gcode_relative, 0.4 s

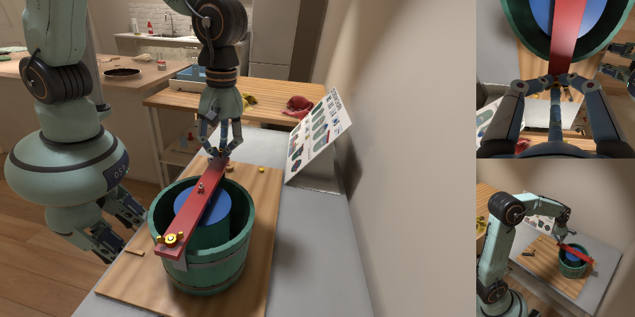R 442 -158 1029, 0 0 -100, -84 54 0, 12, tips 0 -12 146, 12 7 147, -14 7 147. Base. Camera 496 -586 1295, -3 83 -56, 100 6 4

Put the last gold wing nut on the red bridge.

G91 G1 X0.4 Y0.5 Z-11.5 A0.0 B0.0 C0.0 S0.0
